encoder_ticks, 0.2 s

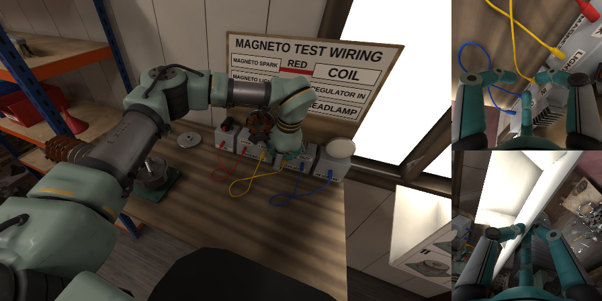R joints 154 64 -126 92 -125 148 -35, 381 -461 322, 0 0 -100, -100 2 0, 0, tips 0 -11 146, 4 2 146, -5 2 145. L joints 98 16 -97 87 -121 98 99, 564 37 79, 16 -1 -99, 51 85 8, 33, tips 0 23 133, 23 -13 133, -20 -12 133. Torso joints 305. Base. Head 23 42. Camera 104 29 507, 69 29 -67, 38 -92 0
3797,2780,618,3092,628,3733,1650,0,0,-11,146,4,2,146,-5,2,145,3159,2234,943,3034,667,3166,3177,33,0,23,133,23,-13,133,-20,-12,133,305,0,0,2048,2305,2522

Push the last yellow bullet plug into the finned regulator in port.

3723,2760,748,3197,697,3714,1832,34,0,15,129,-27,-16,116,26,-15,116,3215,2324,955,3151,691,3208,3180,30,0,23,133,20,-12,132,-20,-12,133,305,0,0,2048,2304,2522
